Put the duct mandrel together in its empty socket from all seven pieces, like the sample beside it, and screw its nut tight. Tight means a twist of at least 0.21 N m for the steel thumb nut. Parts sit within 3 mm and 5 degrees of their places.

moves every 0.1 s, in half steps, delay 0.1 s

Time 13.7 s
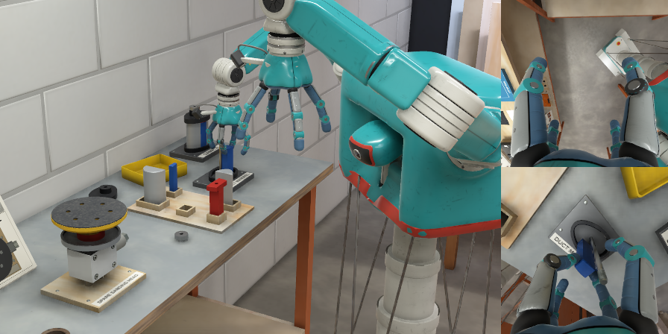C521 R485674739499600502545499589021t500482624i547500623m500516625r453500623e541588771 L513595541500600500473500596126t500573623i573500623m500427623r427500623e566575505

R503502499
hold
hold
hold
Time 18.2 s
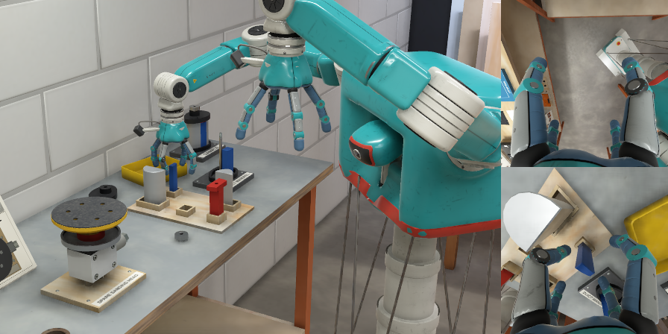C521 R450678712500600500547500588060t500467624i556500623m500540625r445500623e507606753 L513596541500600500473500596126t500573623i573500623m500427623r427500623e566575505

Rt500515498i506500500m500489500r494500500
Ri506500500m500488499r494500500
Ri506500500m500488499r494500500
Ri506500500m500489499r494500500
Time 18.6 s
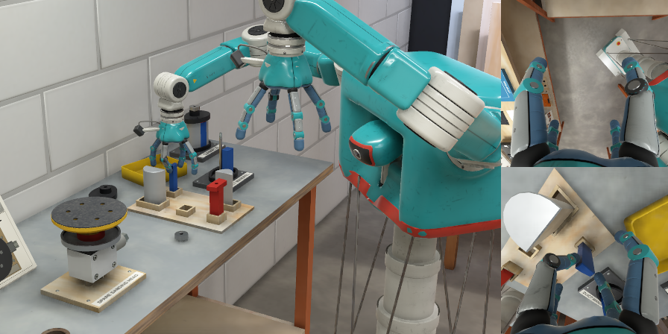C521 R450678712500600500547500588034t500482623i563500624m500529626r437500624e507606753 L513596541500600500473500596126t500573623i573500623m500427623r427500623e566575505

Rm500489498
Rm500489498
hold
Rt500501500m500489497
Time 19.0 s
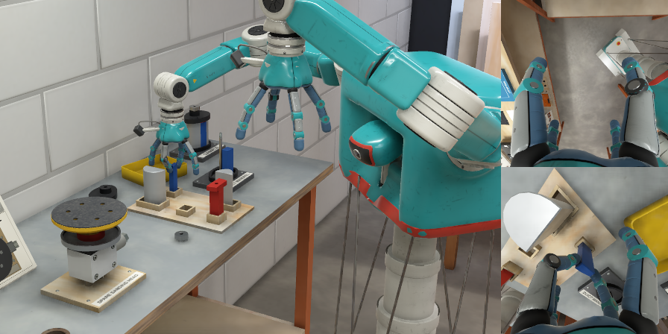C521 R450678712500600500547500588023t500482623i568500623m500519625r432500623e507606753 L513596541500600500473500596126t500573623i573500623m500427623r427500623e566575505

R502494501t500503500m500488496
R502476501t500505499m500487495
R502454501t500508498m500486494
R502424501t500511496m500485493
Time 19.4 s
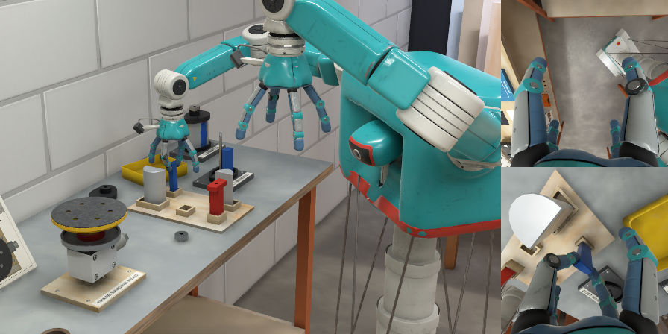C521 R450675712500600500547500588021t500480625i568500623m500515624r432500623e508605753 L512596541500600500473500596126t500573623i573500623m500427623r427500623e566575505

R504404502500506500500t500513494
R510402512500530500500
R519418521500556500500
R524448528500576500500t500502498m500497498
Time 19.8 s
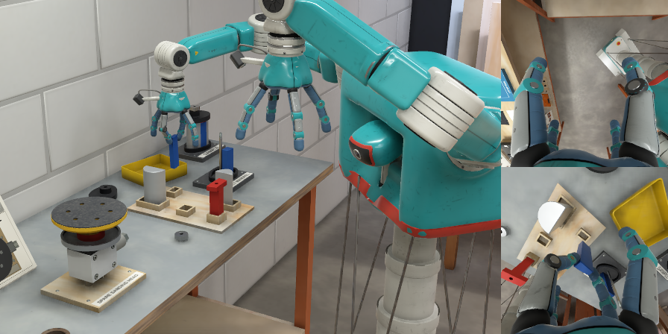C521 R451656714500600500560500580021t500482624i568500623m500515625r432500623e510598755 L512596541500600500473500596126t500573623i573500623m500427623r427500623e566575505

R526478532500588500500t500504497m500496497e531480523
R527494534500594500500t500505497e533484524
R528496533500594500500t500508496m500493496e530484520
R528496533500594500500t500509496m500490495
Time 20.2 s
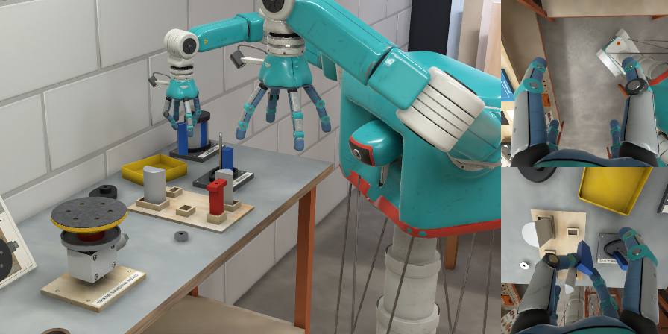C521 R457652721500600500597500525022t500482623i568500623m500517624r432500623e517593760 L512596541500600500473500596126t500573623i573500623m500427623r427500623e566575505

R528496533500592500500t500510496m500487494
R528496533498592499500
R528496533500594500500
R528496533500594500500
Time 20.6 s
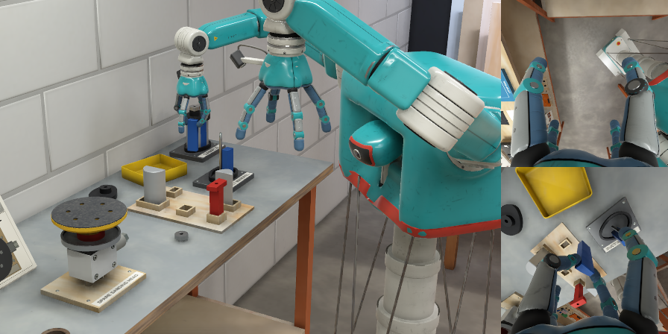C521 R463652728500600499590500456021t500483623i568500623m500517624r432500623e524590764 L513595541500600500473500596126t500573623i573500623m500427623r427500623e566575505

R527496534500594500500
R526496533500594500500
R526496532500592500500
R528496533500592500500
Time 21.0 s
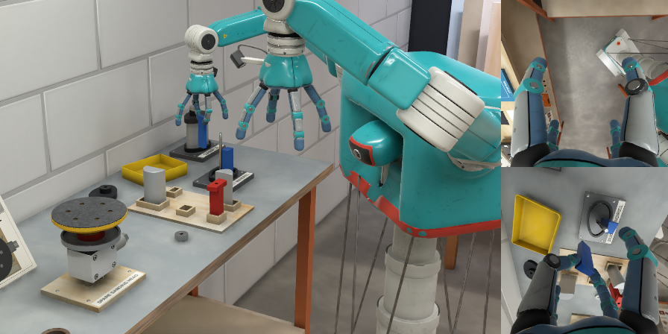C521 R469652735499600500538500408021t500483623i568500623m500517624r432500623e532588768 L513595541500600500473500596126t500573623i573500623m500427623r427500623e566575505

R528498533498592499500
R526510532498590499500
R526524529500584500500
R517550520500556500500
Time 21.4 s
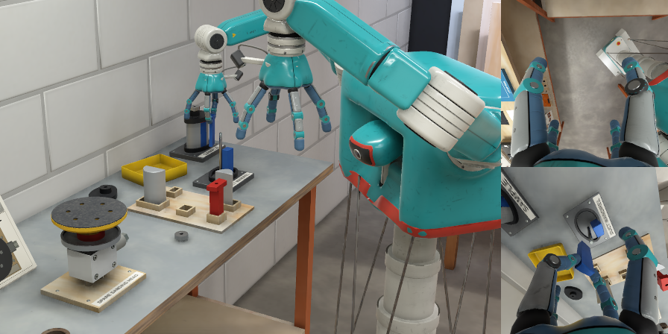C521 R475654742500600499470499405021t500483623i568500623m500517624r432500623e539586770 L513595541500600500473500596126t500573623i573500623m500427623r427500623e566575505

R509568509500524500500
R503564504500508500500
R500546500
R500522500
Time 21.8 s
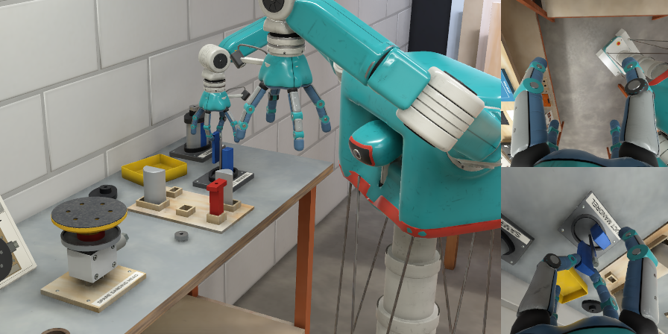C521 R477668744500600500453499412021t500483623i568500623m500517624r432500623e539588771 L512596541500600500473500596126t500573623i573500623m500427623r427500623e566575505

R502504501
hold
hold
hold
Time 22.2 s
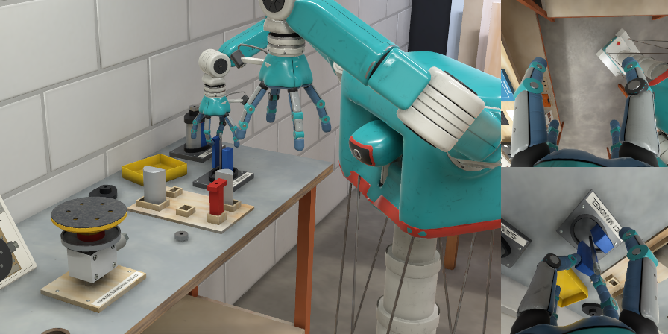C521 R477670744499600500453499412021t500483623i568500623m500517624r432500623e538589771 L513595541500600500473500596126t500573623i573500623m500427623r427500623e566575505

R501504498498500499500
R501512498
R501514498498500499500
R500512500
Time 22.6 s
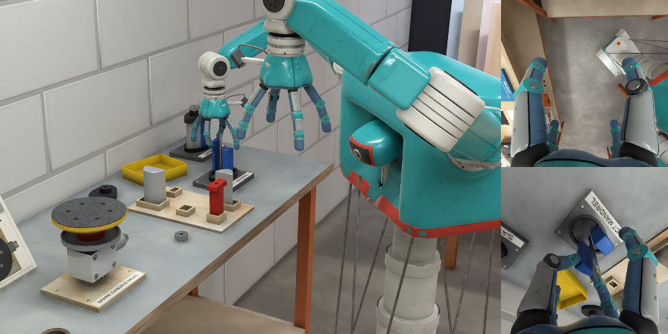C521 R477672744500600499453499412021t500483623i568500623m500517624r432500623e538589771 L513595541500600500473500596126t500573623i573500623m500427623r427500623e566575505

R500510500
R500508500
R499504502
R499502502
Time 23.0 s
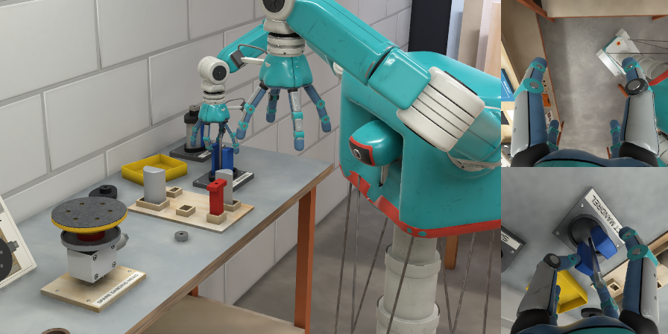C521 R476675744500600498453499412021t500483623i568500623m500517624r432500623e536591770 L513595541500600500473500596126t500573623i573500623m500427623r427500623e566575505

R499502502
R499502502
R502500501
hold
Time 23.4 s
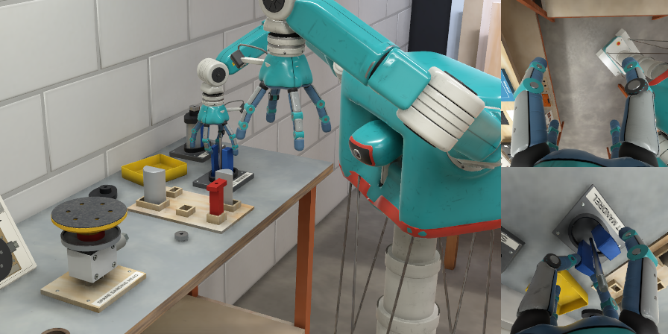C521 R476676744500600498453499412021t500483623i568500623m500517624r432500623e536591770 L513595541500600500473500596126t500573623i573500623m500427623r427500623e566575505

Rt500500501m500495499
Rm500491498
Rm500488497
Rt500504499m500487495
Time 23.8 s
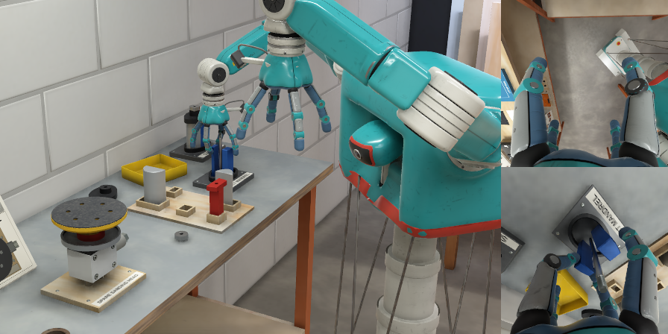C521 R476676744500600498453499412022t500481625i568500623m500516625r432500623e536591770 L513595541500600500473500596126t500573623i573500623m500427623r427500623e566575505

Rt500507497m500486493
Rt500510494
Rt500509495m500491496
Rt500503499m500497499
